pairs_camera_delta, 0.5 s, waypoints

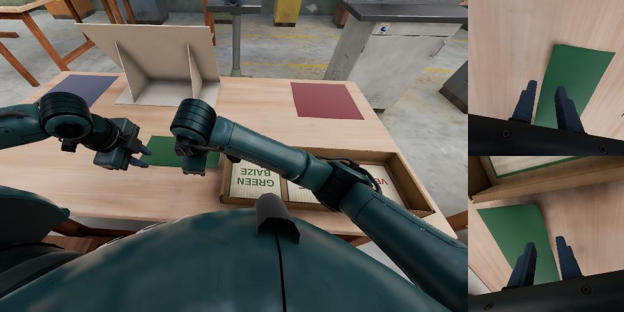R -95 16 481, -15 33 93, -7 94 -34, 28. L -247 7 489, 16 36 92, 9 -93 35, 26. Base. Head 10 52. Camera 443, 0 -62 -79

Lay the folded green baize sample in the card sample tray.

R: position x=+55 y=-43 z=-31 rotation rx=+0.1 ry=-1.0 rz=-3.8 grip=+41 | L: position x=+3 y=-22 z=-6 rotation rx=-2.9 ry=+5.0 rz=+15.0 grip=+34 | base forward=+0 left=+0 turn_left=+0.0 | head pan=-0.1 tilt=+0.0
